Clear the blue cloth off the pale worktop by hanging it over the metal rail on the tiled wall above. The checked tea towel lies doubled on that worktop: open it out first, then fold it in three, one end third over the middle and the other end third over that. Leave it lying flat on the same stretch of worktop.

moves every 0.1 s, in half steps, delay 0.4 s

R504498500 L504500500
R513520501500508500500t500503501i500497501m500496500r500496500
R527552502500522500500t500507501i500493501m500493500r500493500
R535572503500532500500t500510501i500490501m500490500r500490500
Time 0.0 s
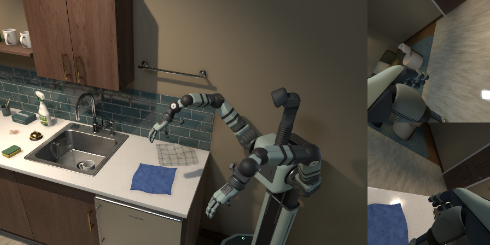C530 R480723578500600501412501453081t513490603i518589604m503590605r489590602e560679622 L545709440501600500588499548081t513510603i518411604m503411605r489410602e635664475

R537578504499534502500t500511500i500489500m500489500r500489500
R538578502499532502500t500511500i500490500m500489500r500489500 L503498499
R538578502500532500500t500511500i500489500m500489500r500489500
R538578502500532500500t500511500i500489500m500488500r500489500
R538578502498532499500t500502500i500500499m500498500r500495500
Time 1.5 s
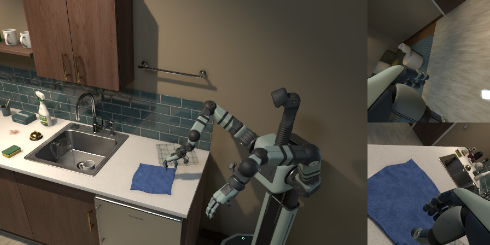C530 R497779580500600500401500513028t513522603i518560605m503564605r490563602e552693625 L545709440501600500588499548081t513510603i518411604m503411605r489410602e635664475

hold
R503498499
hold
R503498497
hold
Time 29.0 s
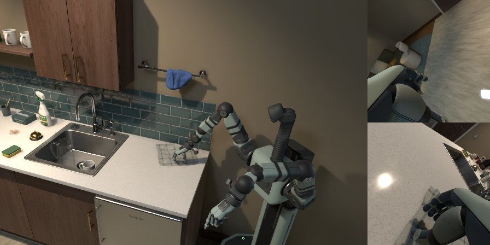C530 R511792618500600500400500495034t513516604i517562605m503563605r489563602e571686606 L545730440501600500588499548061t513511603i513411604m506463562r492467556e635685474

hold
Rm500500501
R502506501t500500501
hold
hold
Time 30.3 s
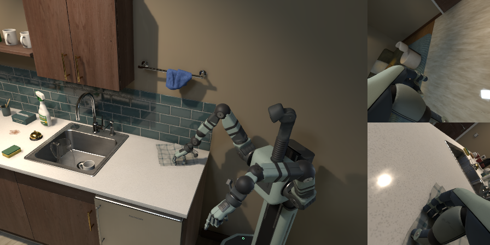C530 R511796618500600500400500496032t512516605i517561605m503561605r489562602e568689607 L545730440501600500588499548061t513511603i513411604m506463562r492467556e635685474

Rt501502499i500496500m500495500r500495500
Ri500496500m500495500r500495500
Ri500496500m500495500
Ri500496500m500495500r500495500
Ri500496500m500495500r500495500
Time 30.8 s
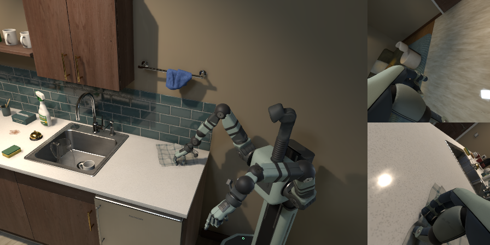C530 R511796618500600500400500495020t512521604i517555605m503553605r489555602e568689607 L545730440501600500588499548061t513511603i513411604m506463562r492467556e635685474

Ri500496500m500495500r500495500
Ri500496500m500495500r500495500
Ri500496500m500495500r500495500
Ri500496500m500495500r500495500
Ri500496500m500495500r500495500
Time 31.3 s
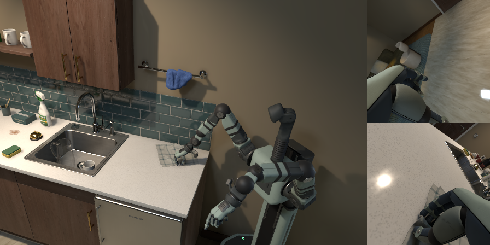C530 R511796618500600500400500495015t512520604i517549605m503546605r489547602e568689607 L545730440501600500588499548061t513511603i513411604m506463562r492467556e635685474

Ri501496500r500496500
Rt500499501i501497500
Ri500497499
Rt500505500i499500500
Rt501511498i499497499m500498499
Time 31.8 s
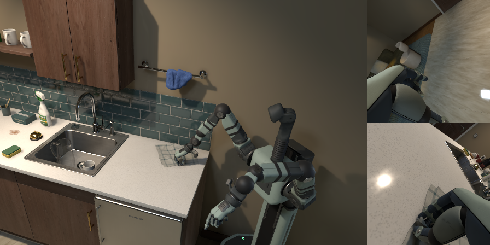C530 R511796618500600500400500495007t512521604i517543605m503539605r489540602e568689607 L545730440501600500588499548061t513511603i513411604m506463562r492467556e635685474

Rt502517496i499494498m501496498
Rt502518495i499492497m501496498
Rt502516495i500491496
R504500491i500491496
R504492469t502516495
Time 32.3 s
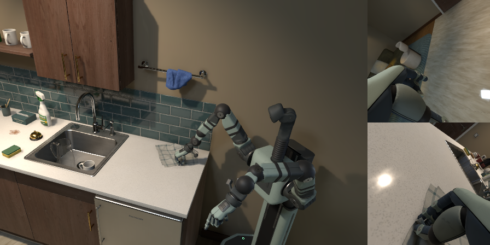C530 R511796618500600500400500495000t512525604i517539605m503537604r489538602e568689607 L545730440501600500588499548061t513511603i513411604m506463562r492467556e635685474

R506482453
R508476449t502515495
R508480460t502515495i498491496
R504490480
hold
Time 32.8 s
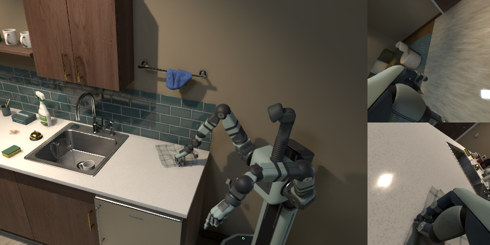C530 R511796614500600500400500495000t512528604i519538604m504537605r489538602e568688605 L544730441501600500588499548061t513511603i513411604m506463562r492467556e635685475

hold
hold
hold
R492496460500510500500
R480494421500522500500
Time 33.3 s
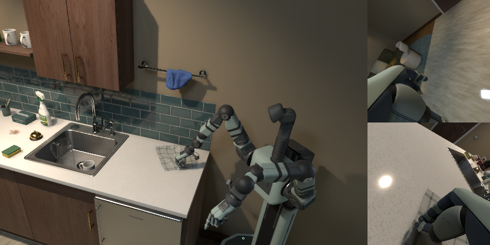C530 R512793607500600500400500496000t512528604i515539604m504537605r489538602e571685598 L545730440501600500588499548061t513511603i513411604m506463562r492467556e635685475

R474496403500524500500
R475496401500524500500
R476496406500524500500
R477496409500524500500
R477498409497520501500
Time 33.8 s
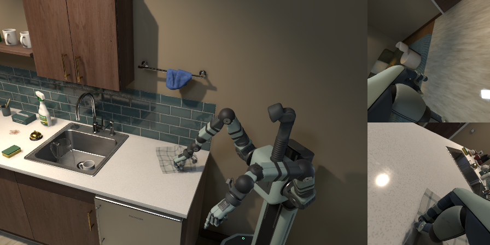C530 R509792596500600500400500506000t512528604i515539604m504537605r489538602e571686588 L545730441501600500588499548061t513511603i513411604m506463562r492467556e635685475

R477498409495516502500e499522465
R477498409492508503500e490518483
R476498410491502505500e481516492
R476500410489500506500e481522488
R473500411489500506500e486528477
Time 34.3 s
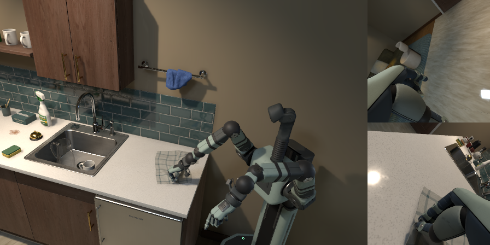C530 R501791570500600500403500526000t512528604i515539604m504537605r489538602e575692564 L545730440501600500588499548061t513511603i513411604m506463562r492467556e635685475

R476500410489500506500e480530479
R477500409489500506500e476532484
R475500412489500506500e479536478
R476500415490498509500e477540478
R477502417487498510500e475542481
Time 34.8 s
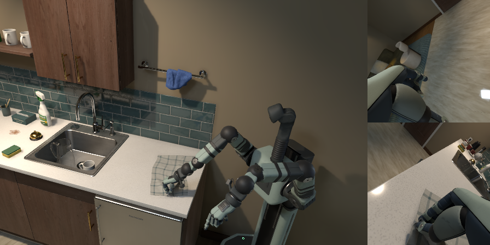C530 R493792544495599491404498528000t512528604i515539604m504537605r489538602e572697559 L545730440501600500588499548061t513511603i513411604m506463562r492467556e635685475

R478506420485500509500e479546478
R481506425483500510500e485548474
R482508428482498512500t502516495
R482510428481498514500
R483508435482498512500e478552485
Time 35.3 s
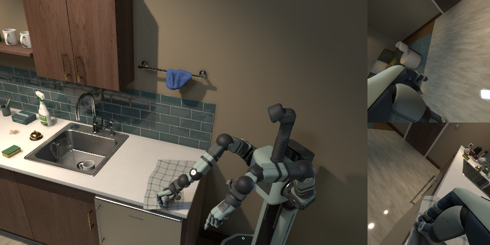C530 R486792519488597480404494528000t512528604i515539604m504537605r489538602e566706554 L545730440501600500588499548061t513511603i513411604m506463562r492467556e635685475

R492504462488498508500
R497500492
hold
hold
hold
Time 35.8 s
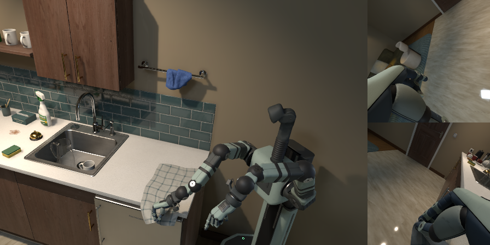C530 R480795499479591465405489528000t512529604i515540604m504537605r489538602e563719548 L545730440501600500588499548061t513511603i513411604m506463562r492467556e635685475

hold
R500500504
hold
hold
hold
Rt502515495
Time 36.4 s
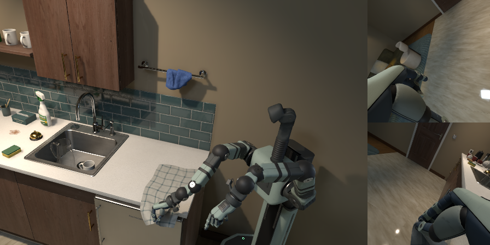C530 R480795499478591464405488528000t512529604i515540604m504537605r489538602e562720548 L545730440501600500588499548061t513511603i513411604m506463562r492467556e635685475

Rt502508497i502497499m499504500r499507501
R501496503t501496500i503512502m499516501r499517501
Rt501488501i502522501m499526502r499525501
Rt501486501i501523501m500521501r500516500
Rt500489500i501517499m500513499r502508499
Rt500496500i500507499r501504499
Ri500502499r501503499
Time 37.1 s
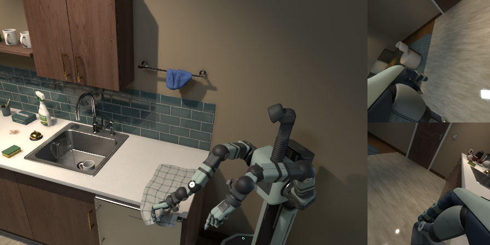C530 R480795499478591464405488528000t512528604i516540605m504541605r489544603e562720549 L545730440501600500588499548061t513511603i513411604m506463562r492467556e635685475

hold
hold
hold
hold
R501496503
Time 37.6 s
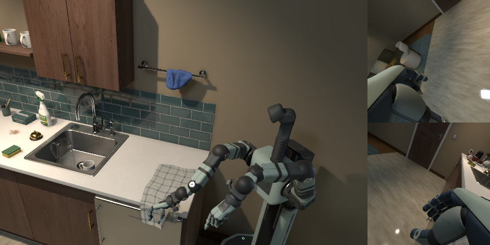C530 R480795499478591464405488528034t513516604i517563606m503563605r489562602e562720549 L545730440501600500588499548061t513511603i513411604m506463562r492467556e635685475

hold
R502490505502502496500
R505468515509512489500
R507448526514520482500
R509444536515524478500
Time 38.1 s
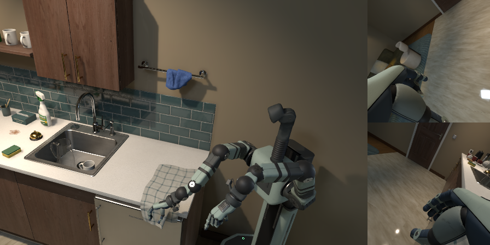C530 R480794499478591464405488528034t513516605i517563605m503563605r490563602e562719549 L545730440501600500588499548061t513511603i513411604m506463562r492467556e635685475

R509452547515526478500
R511466563510530485500
R512482578506534490500
R512490593503538493500
R511494600503538493500
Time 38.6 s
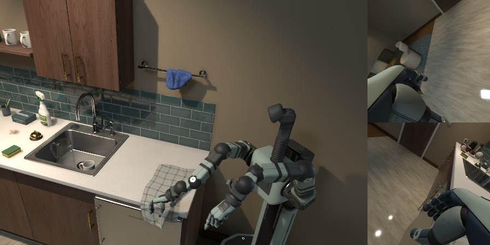C530 R481786504485596474408497540034t513516605i517563605m503563605r490563602e564716548 L545730440501600500588499548061t513511603i513411604m506463562r492467556e635685475

R511496600505536493500
R512498598505536493500
R512498598505536493500
R511496600506536491500
R511496600506536491500
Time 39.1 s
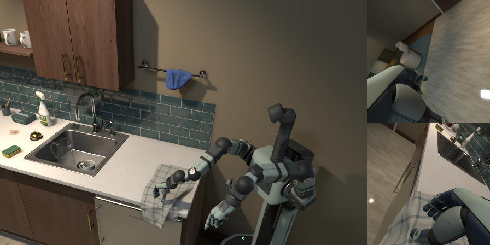C530 R484780526489598484426503568034t513516605i517563605m503563605r490563602e565710553 L545730440501600500588499548061t513511603i513411604m506463562r492467556e635685475

R512498598505536493500
R512498598505536493500
R512498598505538493500
R511496600505538493500
R511498600503536493500
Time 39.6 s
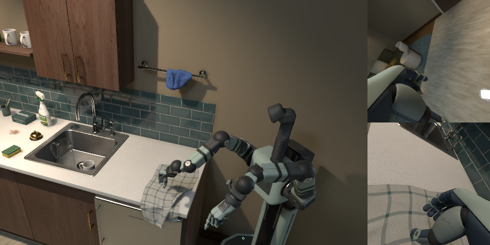C530 R487780553492599492454504589034t513516605i517563605m503563605r490563602e562705561 L545730440501600500588499548061t513511603i513411604m506463562r492467556e635685475

R512500598503536493500
R513502596505536493500
R515510590504534495500
R519520586503534497500
R523530583501534498500
